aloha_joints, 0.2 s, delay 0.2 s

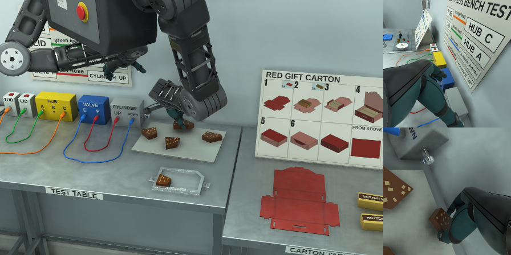R joints 19 2 -80 71 -25 -50 31, 368 132 37, 38 -25 -89, 56 83 0, 23, tips 15 20 124, 15 73 125, 6 44 72, -10 40 64. L joints -44 2 -32 137 -66 -105 155, 213 240 254, 56 27 -78, 57 -81 13, 96, tips 15 12 123, 21 -106 124, 4 -106 125, -13 -107 122. Torso joints 629. Base. Camera -627 -1074 920, 57 65 -50, 76 -66 0
[-0.766, 0.030, -0.558, 2.384, -1.150, -1.828, 2.700, 1.00, 0.015, 0.012, 0.123, 0.021, -0.106, 0.124, 0.004, -0.106, 0.125, -0.013, -0.107, 0.122, 0.323, 0.029, -1.405, 1.237, -0.434, -0.870, 0.544, 0.24, 0.015, 0.020, 0.124, 0.015, 0.073, 0.125, 0.006, 0.044, 0.072, -0.010, 0.040, 0.064, 0.629, 0.000, 0.000, 0.000]

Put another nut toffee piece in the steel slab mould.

[-0.767, 0.031, -0.558, 2.383, -1.149, -1.827, 2.701, 1.00, 0.015, 0.012, 0.123, 0.021, -0.106, 0.124, 0.004, -0.106, 0.125, -0.013, -0.107, 0.122, 0.382, 0.368, -1.535, 1.622, -0.272, -0.756, 0.334, 0.08, 0.015, 0.030, 0.123, 0.016, 0.063, 0.123, 0.006, 0.044, 0.068, -0.010, 0.040, 0.060, 0.630, 0.000, 0.000, 0.000]
